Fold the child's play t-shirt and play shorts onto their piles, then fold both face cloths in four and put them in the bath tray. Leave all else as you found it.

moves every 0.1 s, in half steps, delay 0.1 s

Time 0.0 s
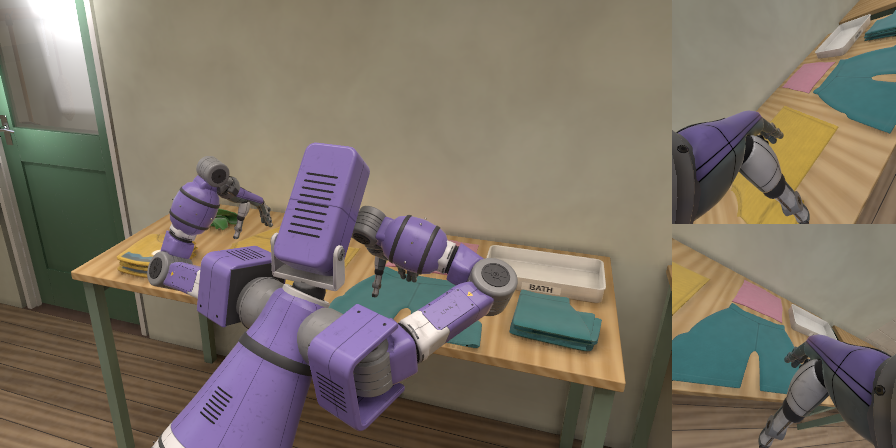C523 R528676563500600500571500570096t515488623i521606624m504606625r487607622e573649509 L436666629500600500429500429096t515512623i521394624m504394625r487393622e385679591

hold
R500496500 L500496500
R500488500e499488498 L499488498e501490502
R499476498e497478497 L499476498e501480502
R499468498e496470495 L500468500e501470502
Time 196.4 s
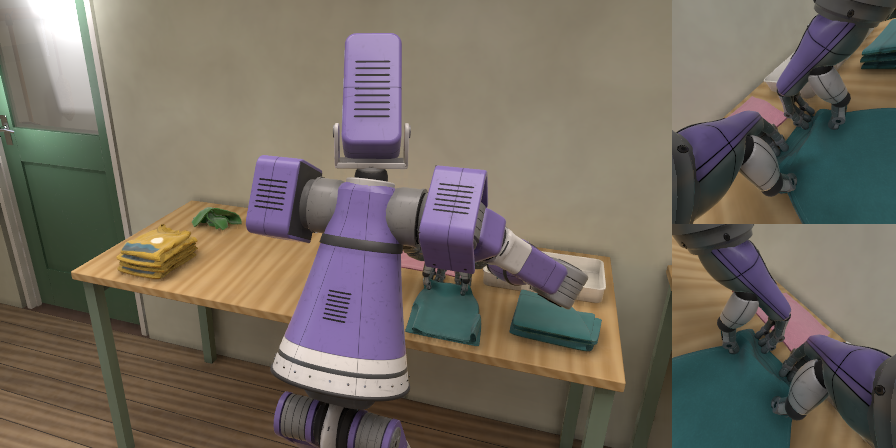C523 R589716626495600503502497600034t515525623i521573625m504575625r487572622e619659530 L569716634506600498429503430037t515476624i521423625m504423625r487426622e474652620

Rt500492500i500505500 Lt500508501i500499500
Rt500494501i499504501m500503501 Lt499507501
Rt500494500i499504501 Lt499507500
Rt500500501i500499501m500499501r500498500 Lt500502500i499503500m500502500r500502500
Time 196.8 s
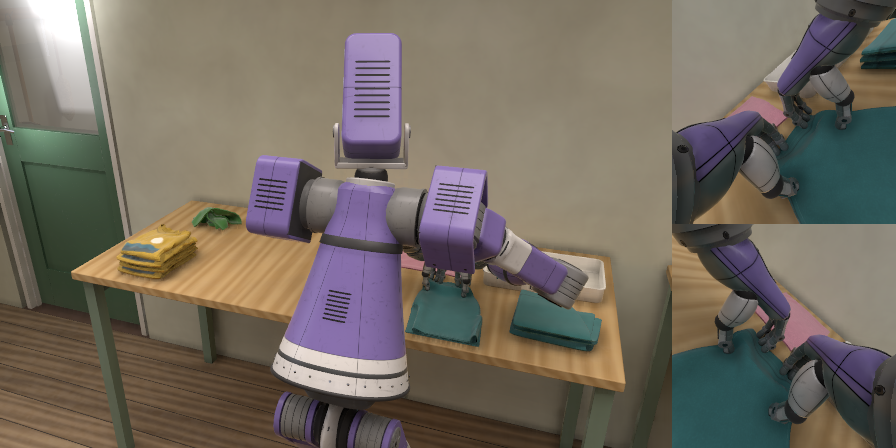C523 R589716625495600503502498600047t515516624i521578625m504578625r487578622e619659530 L569716634506600498429502430045t515482624i521422625m504422625r487422622e474652620

R503506497t500506500i500497500m500499500r500495500 L494512500t500496500i499502500m500501500r500505500
Rt500515498i500493499m500497499 Lt501487498i499507499m500503499
Rt501522496i500489498m500494499r500496500 Lt501480496i499510498m500505499
Rt501520495i499488498m500493499r500497500 Lt501480496i500512498m500505499r500502500
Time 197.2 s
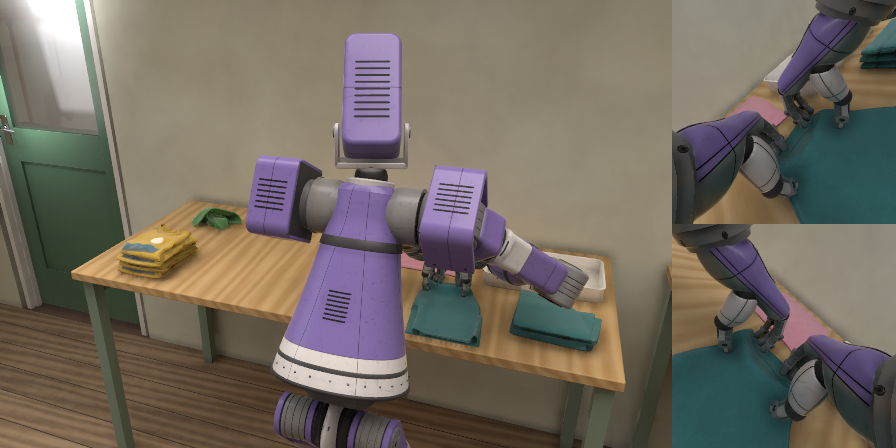C523 R589715625495600503502498600037t515524624i521575625m504576625r487574622e619659530 L569716634506600498429502430039t515477624i521424625m504423624r487426622e474652620

R503506497t501514496i499488498m500493499r500496500 Lt501486497i500511499m500505500r500503500
Rt501508498i499490498m500494499r500495500 L494510500t501491498i500510499m500505500r500504500
Rt500505499i500491499m500495500r500495500 L493510498t500494499i499510499m500505500r500504500
R505506496t500502500i500494499r500496500 L493510498t500494499i499510498m500505500r500504500
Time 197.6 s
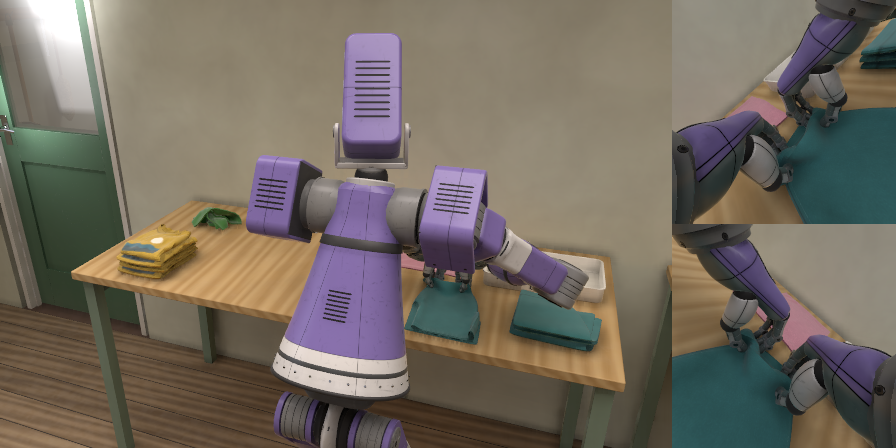C523 R589716625495600503502497600013t516540620i521566624m504569624r487568622e619659530 L569716633506600498429503430016t517461620i522431625m504429624r487430622e474652620

Rt500499501r500496500 Lt500496499m500504500r500504500
R505506496t499496502i499497500r500496500 Lt500501501i499506499r500504500
Rt499495502i499498500 Lt499504502i499504500r500504500
Rt499495502i500499500m500499501 Lt499506502i499503500m500501501
